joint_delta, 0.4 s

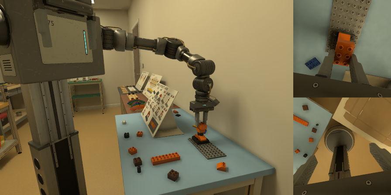R joints 142 21 -109 131 -58 37 -158, 363 -132 487, 0 0 -100, 0 -100 0, 110. L joints 81 43 -110 74 -63 0 78, 554 410 109, 0 0 -100, -71 -71 0, 31. Torso joints 924. Camera 739 -378 439, -53 81 -23, 84 54 -3

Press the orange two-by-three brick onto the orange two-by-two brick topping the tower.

R499498499496499500497500 L488494499483511501491489
